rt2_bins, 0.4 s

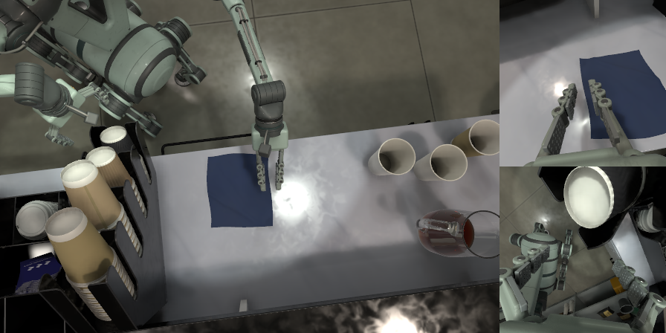R 400 -269 892, 0 0 -100, 0 -100 0, 116. L 837 -105 813, 49 -55 -67, -75 -67 0, 26. Camera 860 -222 1786, -9 12 -99, 79 61 0

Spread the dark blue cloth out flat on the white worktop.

0 128 128 128 128 128 128 0 130 124 120 127 127 124 198
